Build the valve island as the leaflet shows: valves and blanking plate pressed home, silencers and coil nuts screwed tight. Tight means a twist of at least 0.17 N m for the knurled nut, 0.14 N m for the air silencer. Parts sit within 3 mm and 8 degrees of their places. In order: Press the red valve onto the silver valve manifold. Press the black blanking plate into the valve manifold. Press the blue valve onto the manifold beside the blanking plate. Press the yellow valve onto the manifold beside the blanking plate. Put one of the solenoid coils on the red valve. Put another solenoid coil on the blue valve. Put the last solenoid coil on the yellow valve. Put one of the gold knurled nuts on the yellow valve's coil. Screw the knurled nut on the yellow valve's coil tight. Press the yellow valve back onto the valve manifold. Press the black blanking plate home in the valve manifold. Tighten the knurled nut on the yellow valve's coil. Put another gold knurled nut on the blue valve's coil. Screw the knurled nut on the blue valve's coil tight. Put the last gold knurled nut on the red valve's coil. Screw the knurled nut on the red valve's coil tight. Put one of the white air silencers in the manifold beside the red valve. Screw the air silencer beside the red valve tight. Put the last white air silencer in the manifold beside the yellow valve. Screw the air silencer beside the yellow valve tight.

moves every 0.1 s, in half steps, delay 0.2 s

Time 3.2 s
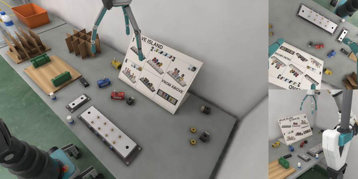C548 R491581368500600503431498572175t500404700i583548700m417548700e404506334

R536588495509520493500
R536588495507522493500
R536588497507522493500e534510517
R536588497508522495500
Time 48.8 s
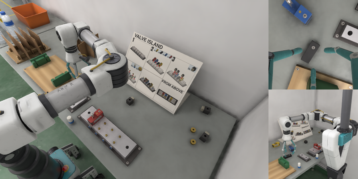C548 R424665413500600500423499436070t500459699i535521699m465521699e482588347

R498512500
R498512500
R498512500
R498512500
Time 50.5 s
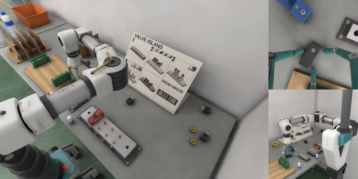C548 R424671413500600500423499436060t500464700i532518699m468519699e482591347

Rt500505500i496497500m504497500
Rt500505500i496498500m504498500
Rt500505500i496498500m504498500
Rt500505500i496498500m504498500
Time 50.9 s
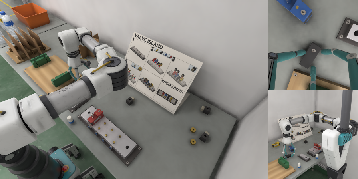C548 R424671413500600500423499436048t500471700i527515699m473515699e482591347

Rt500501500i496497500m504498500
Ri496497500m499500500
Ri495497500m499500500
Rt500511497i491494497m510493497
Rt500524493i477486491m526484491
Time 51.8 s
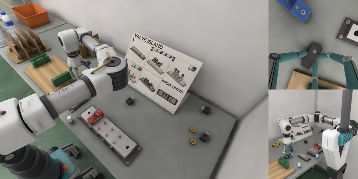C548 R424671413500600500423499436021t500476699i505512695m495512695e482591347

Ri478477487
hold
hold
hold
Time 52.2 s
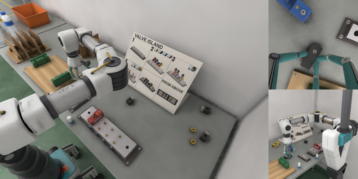C548 R424671413500600500423499436021t500476699i504512695m496512695e482591347

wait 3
Rm522478487
R498494500
R496480500
R500460496500498500500e503474494
R511438487500488500500
R526424474500478500500
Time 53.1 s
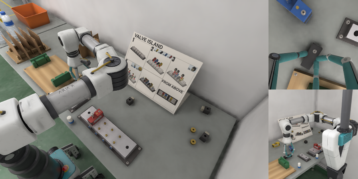C548 R424670413499600500423499436021t500476699i505512695m496512695e482589347

R545430460500472500500
R557442447500470500500
R565456438500466498500
R562466434500464500500
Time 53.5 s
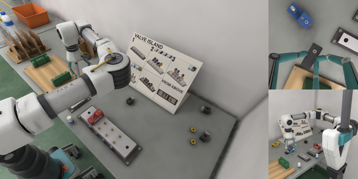C548 R430658408499600500432500427021t500476699i504512695m496512695e488583338

R557472439498460500500
R553478443498460500500
R551480447498458498500
R551482445500458498500
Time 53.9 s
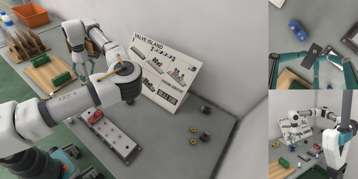C548 R441652397499600500450500413021t500476699i504512695m496512695e495581325

R549484445500458498500
R547486444500458500500
R545488444498458500500
R545490444498458500500
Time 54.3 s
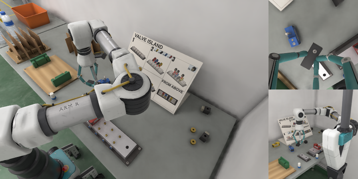C548 R451649387500600500474500403021t500476699i504512695m496512695e500581312

R545490442498458500500
R545490442498458500500e513500421
R545490442500458498500
R547490442500458498500
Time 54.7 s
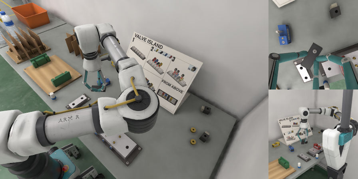C548 R459648377500600500500500400021t500476699i504512695m496512695e502582298

R547492438500458498500
R548494431498458500500
R547498421498460500500
R544500414500460500500
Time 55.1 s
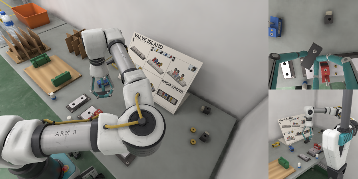C548 R468647366500600500526500403021t500476699i504512695m496512695e503583283

R540504408500460500500
R534506405500460500500
R526510405498460500500e469508384
R516518406498462500500
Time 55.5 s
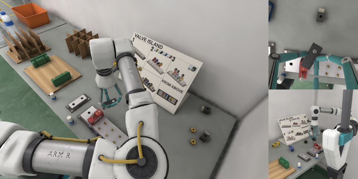C548 R476647351500600500549500413021t500476699i504512695m496512695e501585264

R502530413502464504500
R493546426505470508500
R489546445505478510500
R489540463503486510500e471518440
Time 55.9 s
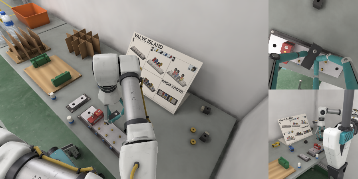C548 R479652335499600501568501427021t500476699i504512695m496512695e494587245

R488524481
hold
hold
hold
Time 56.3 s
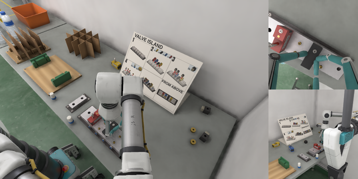C548 R477659328493600502574507433021t500476699i504512695m496512695e491589238

R496500500
R496504500
R496508498
R494508499
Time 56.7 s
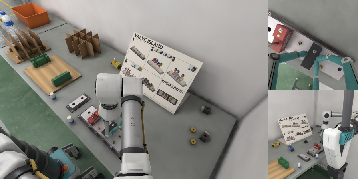C548 R477659328493600502574506433021t500476699i504512695m496512695e491589238

R494508497
R494506499
R496504498
hold
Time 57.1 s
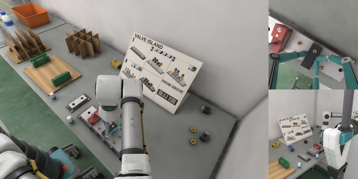C548 R476661328493600502574506433021t500476699i504512695m496512695e490589238

hold
hold
R498500500
R498506500
R496510500
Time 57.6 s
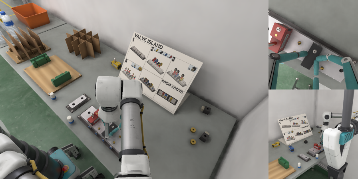C548 R476661328493600502574506433021t500476699i504512695m496512695e490589238

R496512498
R496508498
R496508498
R496512498m520477488
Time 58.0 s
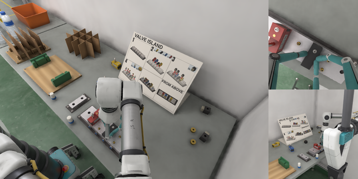C548 R476663328493600502574506433021t500476699i505512695m496512695e490590238

R496512498
R496512498
R496512498
R496514498
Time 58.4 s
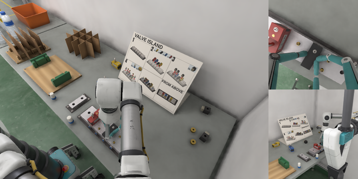C548 R477663328494600503574506433021t500476699i504512695m497512695e490590238

hold
hold
Rm521478488
hold
hold
hold
hold
hold
R496514498
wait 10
R498504500500500500500
R496508498
R496506498
R496504498
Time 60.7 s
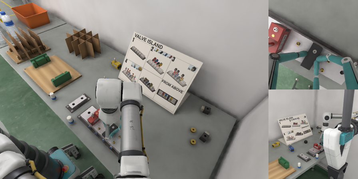C548 R477663328494600503573507433021t500476699i504512695m497513695e490590238

R496500500
R496498500
R496494500
R496492498m521477487
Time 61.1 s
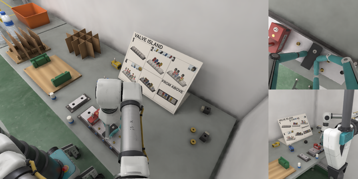C548 R477663328494600503573507432021t500476699i504513695m497513695e490590238

hold
hold
Ri478477486
hold
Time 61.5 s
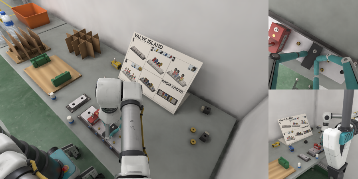C548 R476663328493600503573507432021t500476699i505513695m497513695e490590238

hold
R496496500
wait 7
Rt500524492i483484491m515485491
Rt500507498i495495498m504495498
Rt500499500i501500500m499500500
Rt500499500i501500500m499500500
Rt500498500i501500500m499500500
Rt500498500i502500500m498500500
Rt500494500i510503501m490503501
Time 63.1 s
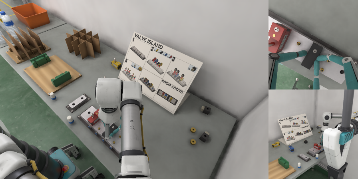C548 R476663328494600503573507433026t500473699i506514696m495514695e490590238

Rt500493500i519504502m481504503
R498500500t500496501i518502503m481502504
Rt500500501i510500502m489500502
R498498500t500502500i503499501m496499501
R496494500t500502500
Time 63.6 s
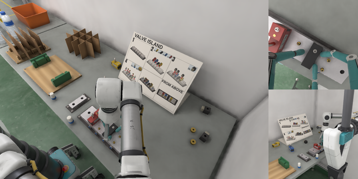C548 R476663328494600503574507433050t500466699i525517699m475517699e490590238

R496490500
R496486500m500499500
R496484500
Rm500499500
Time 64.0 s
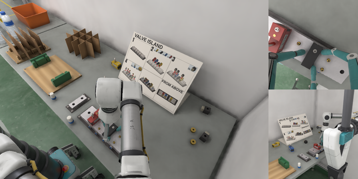C548 R476662328493600503574507433050t500469700i527516699m473517699e490590238

R498492500i501499501
R498496500
hold
hold
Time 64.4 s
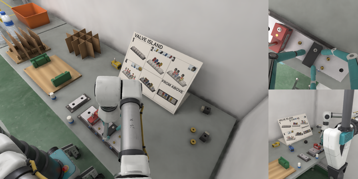C548 R476661328494600503574507433050t500469700i527516700m473516699e490589238

R498480500e498510496
R499460506
R504438520498502498500
R510426541498504496500
R514434567497506494500
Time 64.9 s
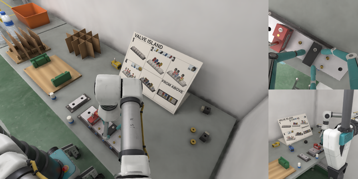C548 R477657329494600503573507432050t500469700i528516700m473516699e491590239

R516450587495506492500
R513466597495506492500
R507474600495506492500e534490611
R497482601497508494500
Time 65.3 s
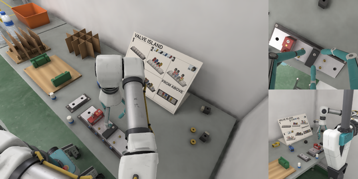C548 R480646340497600501571503430050t500469700i528516700m473516699e499589257

R489490599500510496500
R477496600502510498500
R469498597502510498500
R462500596502510498500
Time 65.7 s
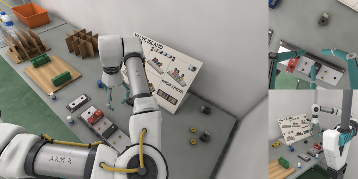C548 R480644358499600499568500426050t500469700i528516700m473516699e503588277

R458500596500510498500
R456500594502510500500
R456500594502508500500
R456500592502508500500e484492590
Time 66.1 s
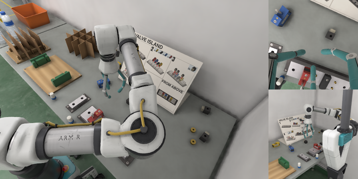C548 R474644376500600499563499422050t500469700i528516700m473516699e503588297

R456498592500510500500
R458498594500510500500
R460502594502510500500
R464520592502510498500
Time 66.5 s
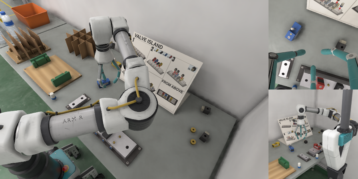C548 R467644392500600499558499419050t500469700i528516700m473516699e499586314

R468538585502508498500
R474544569502506500500
R482538550502506500500
R490522527
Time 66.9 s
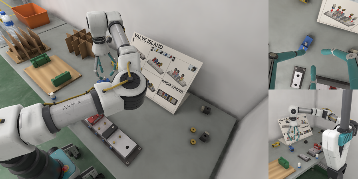C548 R461649409500600499554499416050t500469700i528516700m473516699e494588329

hold
hold
hold
R498502498t500503500i497498500m502499500
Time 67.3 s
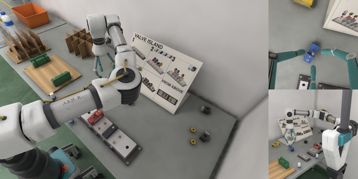C548 R460653414500600499552499415050t500469700i528516700m473516699e492590332

R498508498t500505500i495497500m504498500
R496516500t500505500i495497500m504498500
R496524500t500504500i496498500m504498500
R494528501t500504499i495497498m504498499
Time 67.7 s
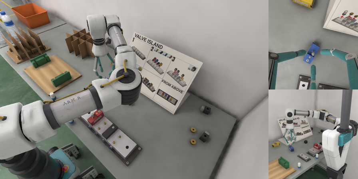C548 R460654413500600499552500415042t500473700i524513700m476514699e493590331

R496528500t500510497i487493496m512493497
R498522500t500501500i498499500m501499500
R498516500t500497501i504503501
R498508500i507504502
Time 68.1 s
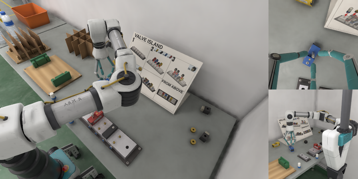C548 R460659414500600499552500415022t500481698i514508697m485509697e493593331

hold
hold
hold
Rt500504500i496498500m503498500
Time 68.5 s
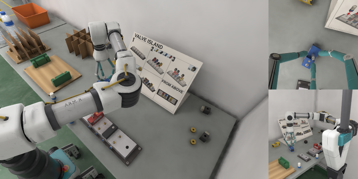C548 R460661414500600499552500415034t500476699i520512699m480511699e493594331

hold
Rt500504500i496498500m503498500
Rt500504500i496498500m503498500
Rt500504500i496498500m503498500
Rt500504500i496498500m503498500
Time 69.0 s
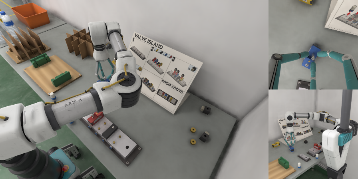C548 R460661414500600499552500415024t500482699i516509699m484509699e493594331

Rt500504500i496498500m503498500
Rt500504500i496498500m503498500
Rt500504500i496498500m503498500
Rt500504500i496498500m503499500
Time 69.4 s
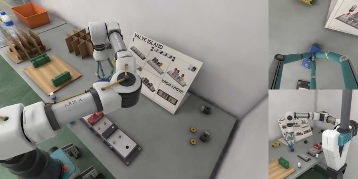C548 R460661414500600499552500415013t500487699i510506699m488507699e493594331

Rt500504500i496497500m503499500
Rt500499500i500499500m503498500
Rt500499500i501500500m503498501
Rm503498501
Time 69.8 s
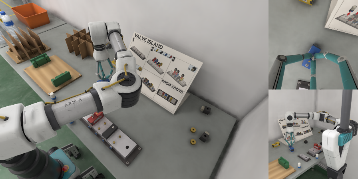C548 R460661414500600499552500415008t500489700i508505700m491505699e493593331

Rt500506498i493496497m506497497
Rt500515494i481489491m517490491
Rt500519492i475486488m522487488
Rt500521491i473484486m525485487
Rt500520492
hold
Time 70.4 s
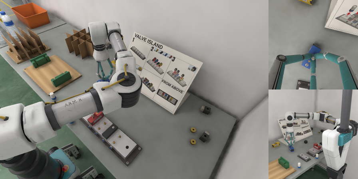C548 R460661414500600499552500415003t500491698i506505699m494504698e493594331

Ri475482486
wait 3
R498496500
hold
hold
R496480498
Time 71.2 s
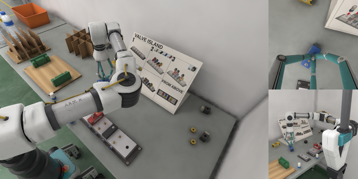C548 R460661414500600499552500415003t500492698i506505699m494504698e493594331

R496464498
R498448496500510500500
R499446492500522500500
R503452486500534500500t500523490i472479484m527484485
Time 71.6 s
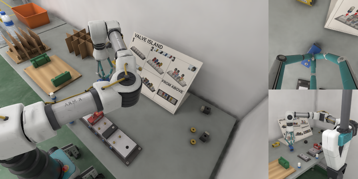C548 R460657414500600500552500414003t500492698i506505699m494504698e493591331

R508462475500540500500t500526489i468477481m530482483
R513470467500544500500t500529487i465475478m534480480
R516474460500544500500
R516478458498544500500m533480480
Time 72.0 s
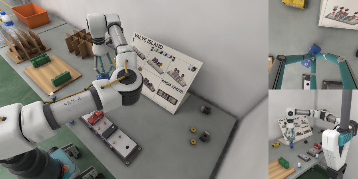C548 R461650411500600500533500406002t500492698i506505699m494503698e494588328

R516484456498544500500
R514488459498544500500
R513490463500542498500
R511490467500542498500
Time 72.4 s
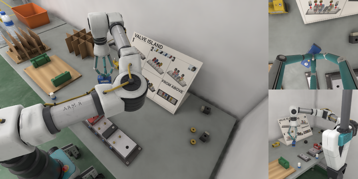C548 R465647403500600500506500400002t500492698i506505698m495503698e497587321

R513490467498542500500
R513492467498544500500
R515492467498544500500
R513492467500544500500
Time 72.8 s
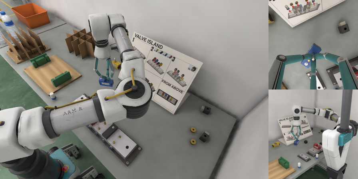C548 R468645397500600499480499402002t500492698i506505698m495503698e499587315

R513490467500544500500
R513492467500542500500i466474478
R513492467500542500500
R513494467500544500500
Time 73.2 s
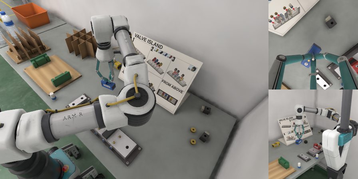C548 R470645391500600499454499411002t500492698i506505698m495503698e501587308

R513494465500544500500
R513494465498544500500e506496457
R513494465498542500500
R513496465500542500500
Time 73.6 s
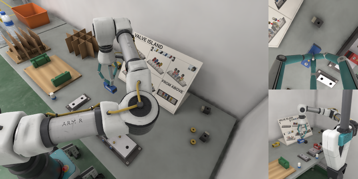C548 R473644385499600500432499427002t500492698i506505698m495503698e502587302

R513498465500544500500
R511498465500544500500
R509496467500544500500i466473478m532480481
R507494465500542498500
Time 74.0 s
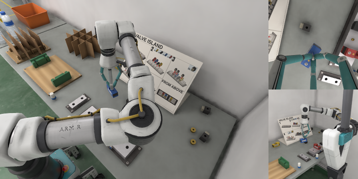C548 R476644378499600500415499447002t500492698i506505698m495503698e503587295

R507494465500542498500
R507494465498544500500
R505496463498544500500
R505496463500544500500
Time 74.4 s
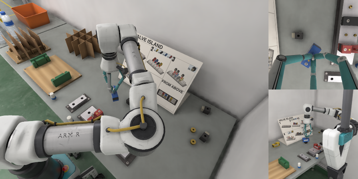C548 R478644372500600500404500472002t500491698i506504698m495503698e503587288

R503496464500542500500
R503496462500542500500
R502498460500544500500
R500496458500544500500i466472477m531480481
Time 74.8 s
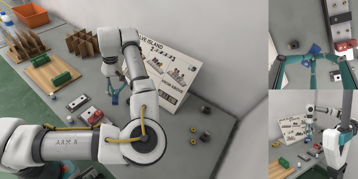C548 R479644366499600500400499498002t500491698i506504698m495503698e503587281

R498496454500544500500
R494494452498542500500
R492496453498542500500
R486496453500544500500
